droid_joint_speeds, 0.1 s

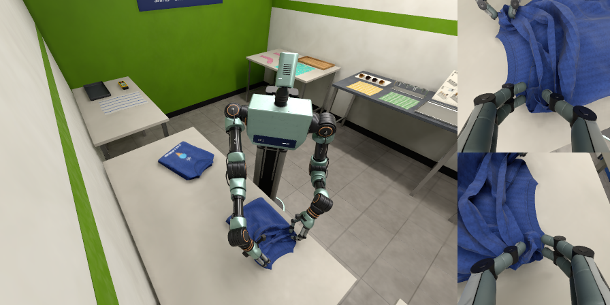R joints 53 -14 27 24 -82 -36, 616 33 849, -10 52 -85, 73 61 29, 24, tips 0 -21 145, 12 20 146, -12 20 146. L joints -7 9 116 33 -84 29, 457 171 846, 36 -42 -83, -89 -42 -17, 24, tips 0 22 146, 12 -20 147, -12 -20 147. Torso joints 738. Base. Camera 1055 -27 1895, -73 -18 -67, -24 97 0

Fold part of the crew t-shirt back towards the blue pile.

[0.02, 0.00, -0.04, 0.01, 0.02, -0.01, 0.81, 0.000, 0.000, 0.000, 0.000, 0.000, 0.000, 0.000, 0.000, 0.000, 0.01, -0.01, -0.01, -0.01, 0.00, 0.00, 0.81, 0.000, 0.000, 0.000, 0.000, 0.000, 0.000, 0.000, 0.000, 0.000, 0.000, 0.019, 0.014, 0.00]
